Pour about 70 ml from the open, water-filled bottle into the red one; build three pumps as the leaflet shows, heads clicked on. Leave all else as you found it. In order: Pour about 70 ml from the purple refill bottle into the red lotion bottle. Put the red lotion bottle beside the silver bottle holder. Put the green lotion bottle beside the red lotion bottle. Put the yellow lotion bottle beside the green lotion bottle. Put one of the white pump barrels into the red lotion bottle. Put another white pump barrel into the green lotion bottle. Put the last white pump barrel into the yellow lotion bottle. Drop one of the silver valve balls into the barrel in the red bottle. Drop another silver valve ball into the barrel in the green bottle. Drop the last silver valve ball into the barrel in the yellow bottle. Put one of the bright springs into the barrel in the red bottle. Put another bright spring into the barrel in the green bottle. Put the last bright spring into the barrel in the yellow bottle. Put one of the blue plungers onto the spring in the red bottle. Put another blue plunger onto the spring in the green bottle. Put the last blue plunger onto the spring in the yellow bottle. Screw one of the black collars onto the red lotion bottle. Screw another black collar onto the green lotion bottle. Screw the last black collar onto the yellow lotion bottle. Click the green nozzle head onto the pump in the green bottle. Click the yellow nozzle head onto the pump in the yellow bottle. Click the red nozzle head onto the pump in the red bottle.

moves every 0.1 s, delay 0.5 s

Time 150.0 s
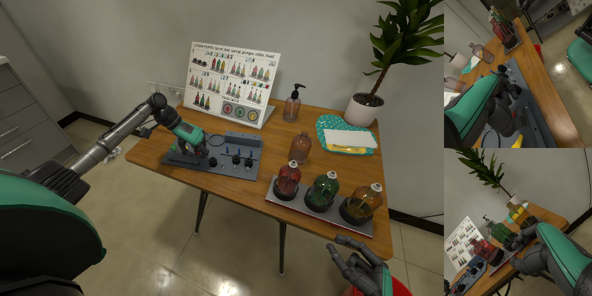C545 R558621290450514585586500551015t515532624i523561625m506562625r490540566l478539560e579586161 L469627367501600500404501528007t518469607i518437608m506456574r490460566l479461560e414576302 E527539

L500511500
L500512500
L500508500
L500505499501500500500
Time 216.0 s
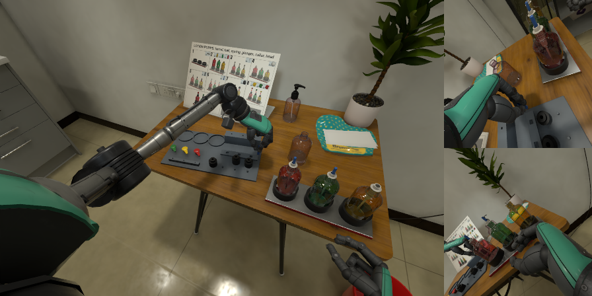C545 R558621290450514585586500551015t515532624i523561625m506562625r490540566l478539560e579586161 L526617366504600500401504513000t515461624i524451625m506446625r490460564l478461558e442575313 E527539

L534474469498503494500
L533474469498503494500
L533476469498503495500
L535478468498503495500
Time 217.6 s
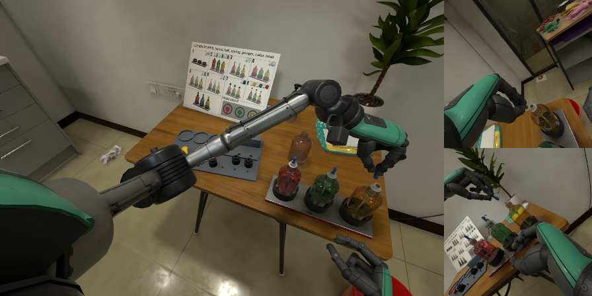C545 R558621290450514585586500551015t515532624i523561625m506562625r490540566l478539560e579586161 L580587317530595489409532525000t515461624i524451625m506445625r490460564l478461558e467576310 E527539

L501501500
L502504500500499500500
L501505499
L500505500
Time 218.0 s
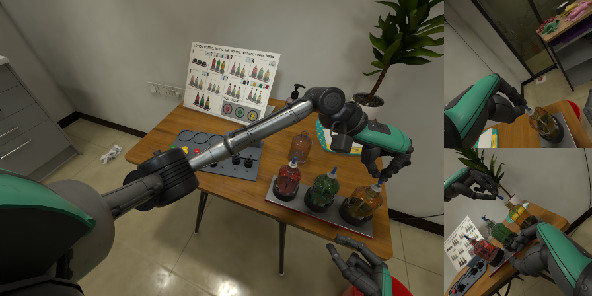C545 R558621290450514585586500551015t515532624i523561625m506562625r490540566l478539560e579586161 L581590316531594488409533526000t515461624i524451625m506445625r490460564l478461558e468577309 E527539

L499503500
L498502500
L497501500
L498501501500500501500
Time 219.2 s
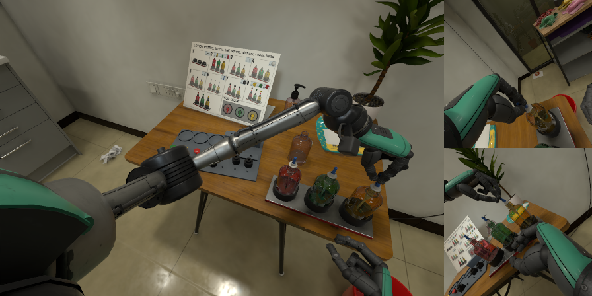C545 R558621290450514585586500551015t515532624i523561625m506562625r490540566l478539560e579586161 L582593316522597491406524526000t515461624i524451625m506446625r490460564l478461558e470576309 E527539

L500506500
L500506500
hold
L500501500
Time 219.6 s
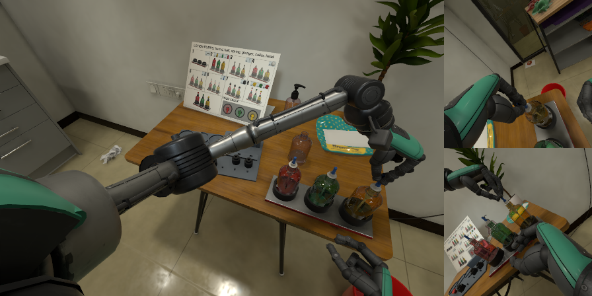C545 R558621290450514585586500551015t515532624i523561625m506562625r490540566l478539560e579586161 L583593315507600494404508526000t515461624i524451625m506446625r490460564l478461558e478568310 E527539

hold
hold
hold
hold
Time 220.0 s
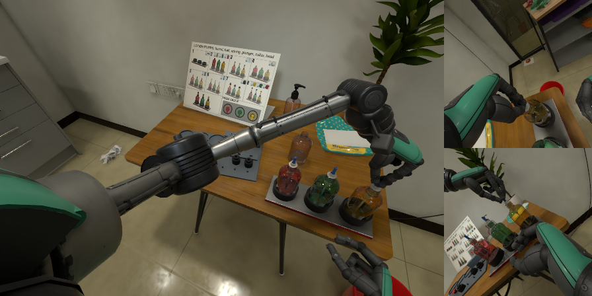C545 R558621290450514585586500551015t515532624i523561625m506562625r490540566l478539560e579586161 L584595315504600495404505526000t515461624i524451625m506446625r490460564l478461558e480568309 E527539

Lt500499500
Lt500499500
Lt500501500i500499500m500499500
Lt500502500i500498500m500498500
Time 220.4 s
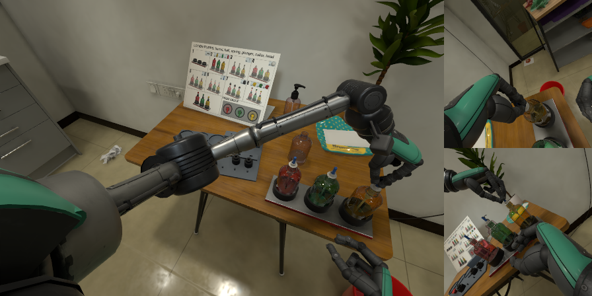C545 R558621290450514585586500551015t515532624i523561625m506562625r490540566l478539560e579586161 L584595315504600495404505526000t515461624i524451625m506446625r490460564l478461558e479569309 E527539

Lt500503500i500497501m500497500
Lt500503500i500497500m500497500
Lt500506500i500491500m500494500
Lt500511500i501483499m500487500r500500501l500500501
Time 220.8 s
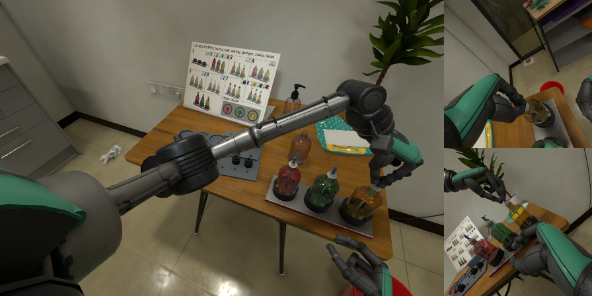C545 R558621290450514585586500551015t515532624i523561625m506562625r490540566l478539560e579586161 L584595315504600495404505526000t515462625i524451625m506445625r490460564l478461558e479569309 E527539

Lt500515500i500478499m500482499
Lt500517500i499474497m499479499r500500501
Li499485499m500488500r500500501l501500501
Li500495501m500497501
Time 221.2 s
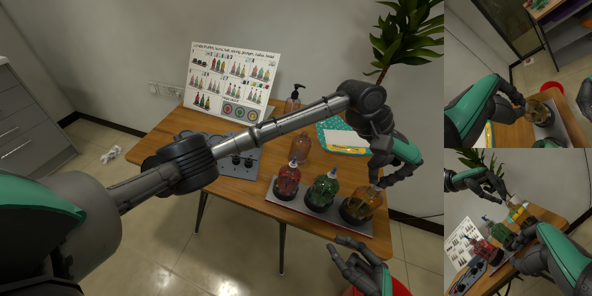C545 R558621290450514585586500551015t515532624i523561625m506562625r490540566l478539560e579586161 L584595315504600495404505526005t515465624i524448626m506442625r490460564l478461558e479569309 E527539

hold
Li500503501
hold
hold
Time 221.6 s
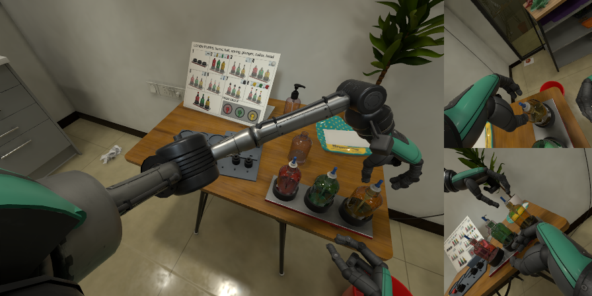C545 R558621290450514585586500551015t515532624i523561625m506562625r490540566l478539560e579586161 L584595315504600495404505526040t515479625i524425624m506423624r490460565l478461559e479569309 E527539

hold
hold
Re514496506
Re527491513
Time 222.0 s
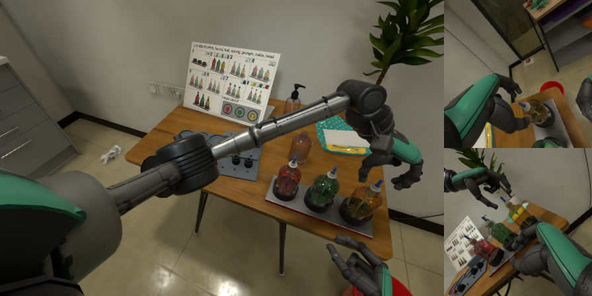C545 R558621290450514585586500551015t515532624i523561625m506562625r490540566l478539560e579586161 L584595315504600495404505526051t515486625i524420625m506420625r490460566l479461560e479569309 E527539

Re532489517
Re529489518
Re527489518
R501499500e524489518
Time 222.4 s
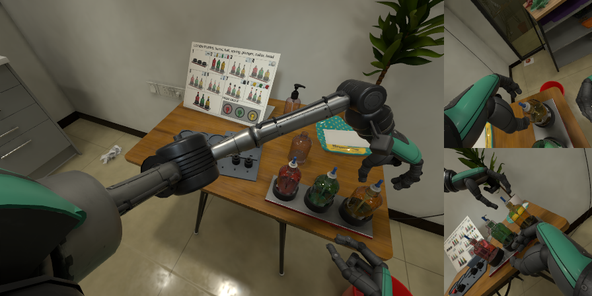C545 R558621290450514585586500551015t515532624i523561625m506562625r490540566l478539560e579586161 L584595315504600495404505526051t515486625i523421625m506420625r490460566l479461560e479569309 E527539

Re522489518
Re519490519
Re517490519
R500500500500500500500e515491518
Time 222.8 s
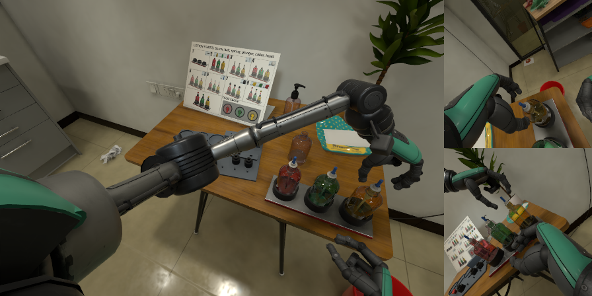C545 R558621290450514585586500551015t515532624i523561625m506562625r490540566l478539560e590582167 L584595315504600495404505526051t515486625i523421625m506420625r490460566l479461560e479569309 E527539

Rt500499500i500501500m500501500e514491518 Lm500501500
R496498505500504500500t500494500i500507500m500506500 L499493500500499500500t500495500i500505500m500505500
R489496512499510500500t500488500i500512500m500512500e492518514 L497483501500496500500m500505500
R481496517497515500500t500484500i500516500m500516500e480531515 L492479504500494500500t500499500i500501500m500501500
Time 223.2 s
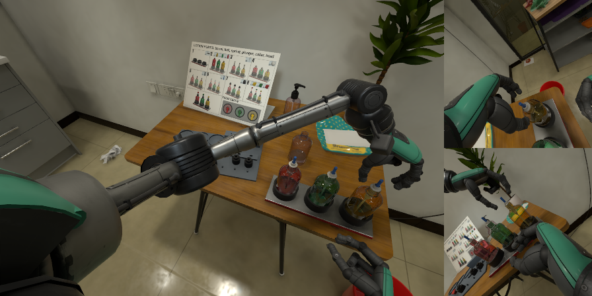C545 R558621290450514585586500551015t515532624i523561625m506562625r490540566l478539560e599578174 L584595315504600495404505526051t515486625i523421625m506420625r490460566l479461560e479569309 E527539

R479495520497517499500t500482500i500517500m500517500e472536518 L486483507500492500500t500499500i501500500m500501500r500500499l500500499
R479495521497518499500t500482500i500517500m500517500 L477489511500489501500t500498500i500501500m500501500r499500500l500500499
R479495522497518499500t500486500i500513500m500513500 L468496514500486501500t500499500i500501500
R479495522496518500500i500508500 L461499518501484501500t500499500i500501500m500501500r500500499
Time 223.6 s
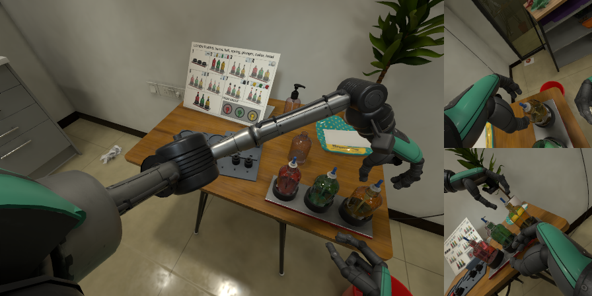C545 R557621292453514587588500547022t515528624i523565625m506566625r490540566l478539560e604576181 L583594315504600495403505525045t515484625i523423625m506423625r490460566l479461560e479568310 E527539

R479495522497518500500 L456499521500483501500r500500501l500500501
R479495522497518500500 L454499522500482501500
R479495522497518499500e451521535 L454500522500482501500r500500501
R481495520497517499500e455514534 L455502522500481501500
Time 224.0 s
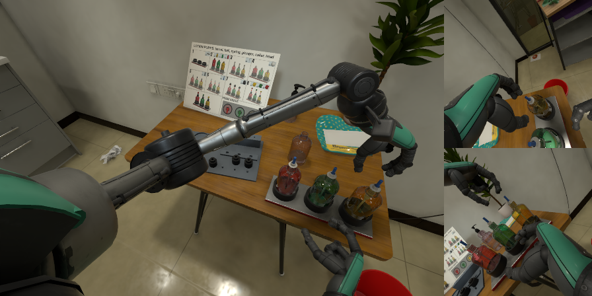C545 R550620300476518595597501524066t515507624i524587625m506587626r490540566l478539560e593589188 L576588319504600496401505512041t515482625i524425625m506425625r490460566l479461559e474568313 E527539

R484495517498514500500 L455505522500481502500
R489496511498509500500 L456509521500482502500
R495499505499504500500 L457514520500482501500
L458518520500481501500
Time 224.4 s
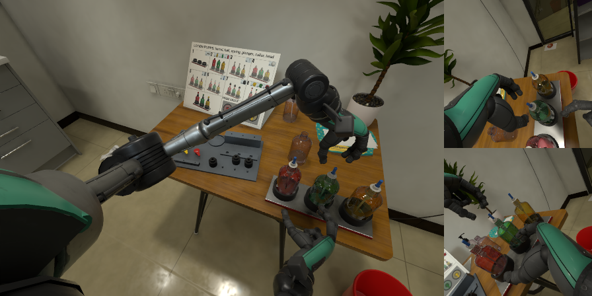C545 R542618309501523597600502499076t515501624i524592625m506592626r490540566l478539560e574602199 L558587328505600498401505486041t515481625i524425625m506426625r490460566l478461560e457572315 E527539

L459521520500481502500e463499490
L459522521500482502500
L459523520500482501500
L458523520500481501500
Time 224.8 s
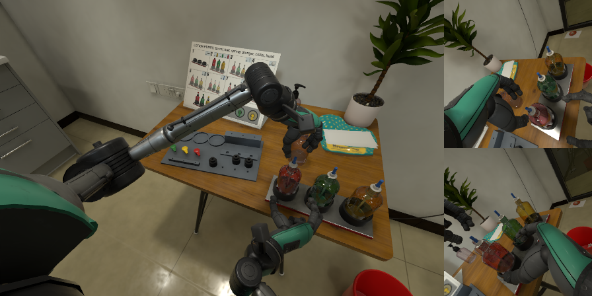C545 R537616315518526595598500482076t515501624i524592625m506592626r490540566l478539560e559606211 L540590337504600499408504460041t515481625i524425625m506426625r490460566l478461560e440574314 E527539

L458522520500481501500
L459522520500481501500
L459523520500482501500
L459522520500482501500
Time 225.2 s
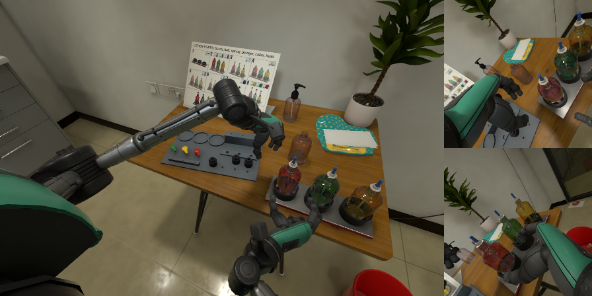C545 R537617315518526595598501482076t515501624i524592625m506592626r490540566l478539560e558606211 L522599345503600500422502437041t515481625i524425625m506426625r490460566l478461560e424574309 E527539

L459522520500481502500
L463520518500483501500
L468517516500486501500
L476515512500490501500
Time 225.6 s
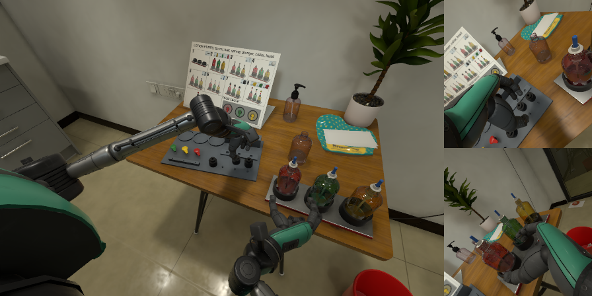C545 R537617315518526595598501482076t515501624i524592625m506592626r490540566l478539560e558606211 L505608354502600500442502419041t515481625i524425625m506426625r490460566l478461560e412572303 E527539

L486515507500493501500
L493512503
hold
hold
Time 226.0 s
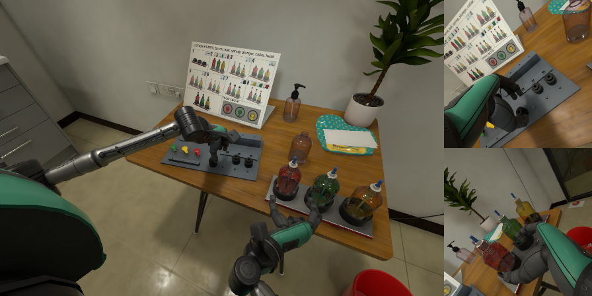C545 R537617315518526595598501482076t515501624i524592625m506592626r490540566l478539560e558606211 L489617362501600500464501407041t515481625i524425625m506426625r490460566l478461560e404570299 E527539

hold
R502499509 L502506503
R504499519 L502512506500499500500
R506499525 L502516506
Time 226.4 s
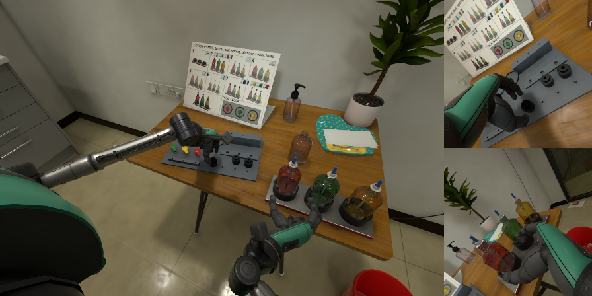C545 R537617315518526595598501482076t515501624i524592625m506592626r490540566l478539560e558606211 L484622365500600500472500404041t515481625i524425625m506426625r490460566l478461560e403571297 E527539

R506500526 L500516503
R505500525e497496519 L500514500
R504499523e498495519 L500510499501500500500t500497500i500502500m500503500
R503499519 L500505499t500495500i500505500m500505500
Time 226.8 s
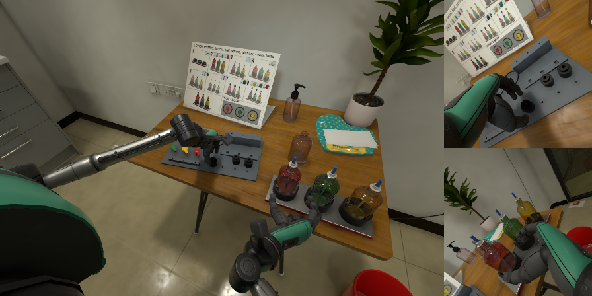C545 R538616318518526595598500482076t515501624i524592625m506592626r490540566l478539560e558606212 L484624366500600500472500404041t515481625i524425625m506426625r490460566l478461560e403571297 E527539

R503500515 L500502500t500495500m500505500
R502500509 Lt500495500i500505500m500505500
Lt500495500i500505500m500505500
Rm500502499 Lt500495500i500505500m500505500
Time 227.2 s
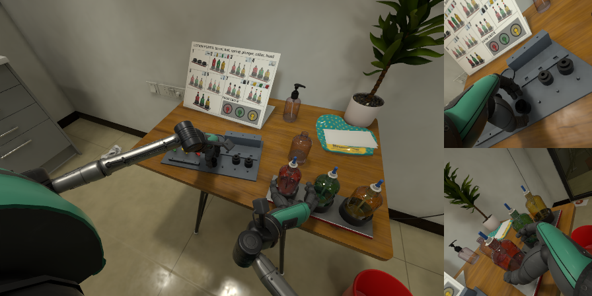C545 R540617328518526595598501482076t515501624i524592625m506592626r490540566l478539560e556605219 L484630367500600500473500404040t515481625i524426625m506426625r490460566l478461560e405574296 E527539

Rt500503500i500497500m500498499 Lt500495500i500505500m500505500
Rt500506500i500495500m500495500 Lt500499500i500501500m500501500
Ri500495500m500495500 Lt501493498i499502499m500502499r500500499l500500499
Rt500505500i500495500m500495500 Lt501488497i499504499m500504498r500500497l501500497
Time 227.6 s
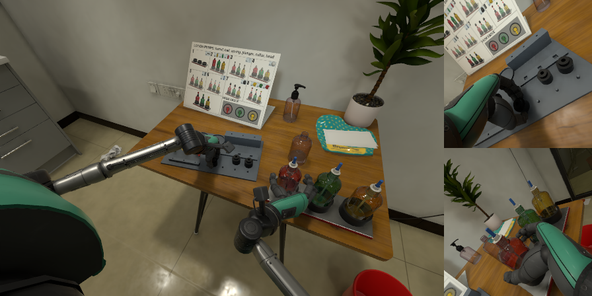C545 R541616334518526595598501482076t515501624i524592625m506591626r490540566l478539560e555604224 L484631367500600501473501404028t515475625i524431625m506432625r490460566l478461560e406575296 E527539

Rt500505500i500495500m500495500 Lt501485496i499506498m500506497
Rt500505500i500495500m500495500 Lt501487496i499507498r500500497l501499497
Rt500499500i500495500m500495500 Lt501487496i499508498m500507497r500500497l501500497
Ri500495500m500499500 Lm500507498r500500497l501500498
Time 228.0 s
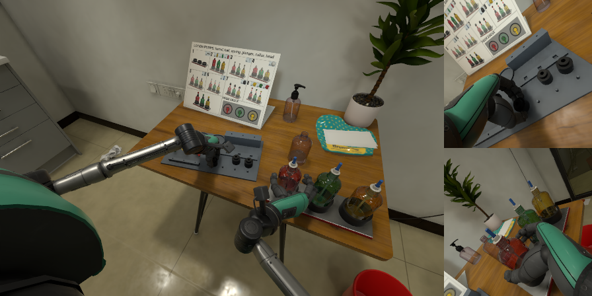C545 R541616334518526595598501481070t515504624i524590625m506588625r490540566l478539560e555604224 L484631367500600501473501404024t515474625i524434626m506435626r490460566l478461560e406575296 E527539

Ri500495500m500501500 Lt501487497r500500497l500500498
Ri500495500m500501500
Rt500503500i500499500m500499500 Lr500499497l500500498
Rt501509500i500498500m500496500r500500499l501500499
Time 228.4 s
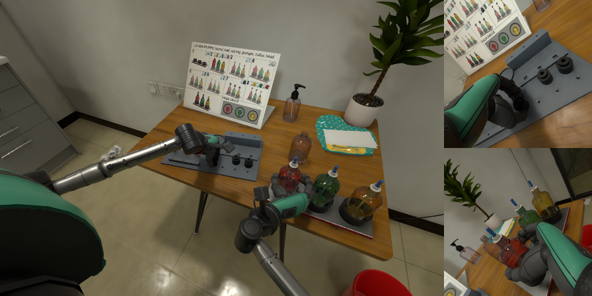C545 R541616334518526595598501482059t515509624i523582625m506582625r490540566l478539560e555604224 L484631367500600501473501404022t515472624i524434625m506436625r490460563l479460556e406575296 E527539

Rt501514499i500496499m500494499r500500497l501500497 Lr500499498l500499498
Rt501514499i499494499m500494499
Rt500514499i499492499m500492499r500500497l501500497
Ri499491499r500500497l501501497 L501498499r500499499l500499499
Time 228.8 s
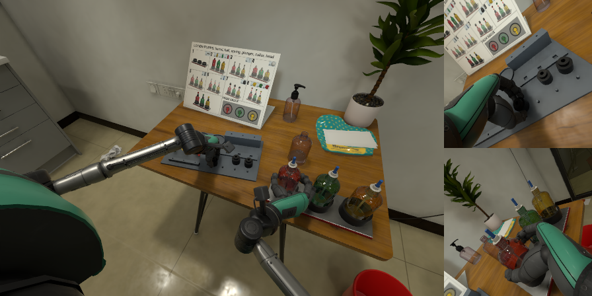C545 R541616334518526595598501482059t515506624i524578626m506581625r490540566l478539560e555604224 L484631367500600501473501404022t515472624i524435625m506436625r490460560l479460554e405575296 E527539

L504488497500499500500
Rt501514499i500492499r500500497l500500498 L508477495500497500500
Rl500500498 L518472490500492500500r499498499
Rr500501497l500500498 L528472485500487500500e523511511
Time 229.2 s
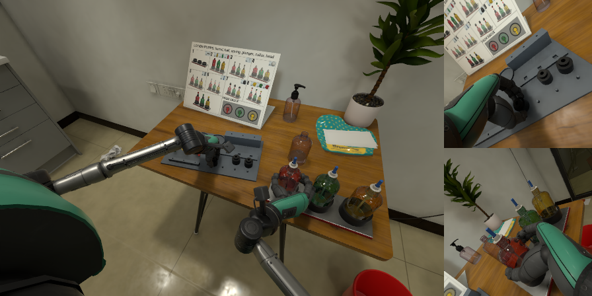C545 R541617334518526595598501482055t515509624i524579625m506580625r490540563l479539557e555604224 L484631367500600501473501404022t515472624i524435625m506436625r490459557l478459552e405575296 E527539

L536470481500484500500e535516514
Rr500501498l500501498 L540468479500482501500e545517515
L542468477500482501500
L542467477500482501500
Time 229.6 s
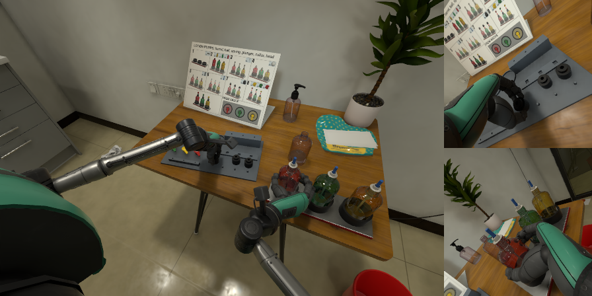C545 R541617334518526595598501482055t515509624i524578625m506579625r490540560l479540554e555604224 L486625365500600501476501403022t515472624i524435625m506436625r490458556l478459551e406574297 E527539

Rr499501499l500501499 L542468477500482501500
L542468478500483500500e556491521
L534475482500487500500e532458537
Rr500502499 L520483489499489500500e513442540
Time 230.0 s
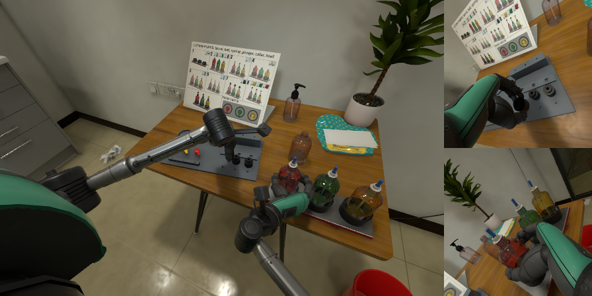C545 R541616334518526595598501482055t515509624i524578625m506579625r490541557l479540552e555604224 L501613357500600501499501400022t515472624i524435625m506436625r490457556l478458551e418580301 E527539

L511487494499491500500e509446530
L512488493499492500500e513456521
L514487492499493500500e517460516
L521483488499490500500e527453513
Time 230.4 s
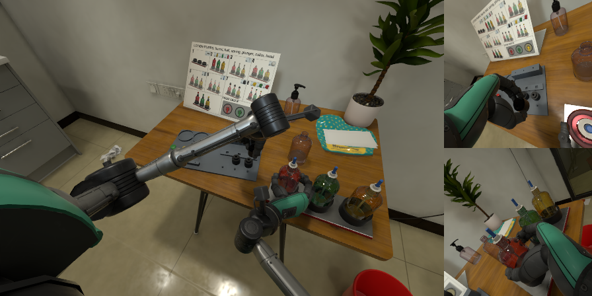C545 R541616334518526595598501482055t515509624i524578625m507579626r490542556l478542551e554604224 L518600348501600501524501403022t515472624i524435625m506436625r490457556l478458551e441582308 E527539

L529476485499486500500e540443509
L532477484500485500500e544448502
L529486484500487500500e540465496
L522497487499491500500e529480494
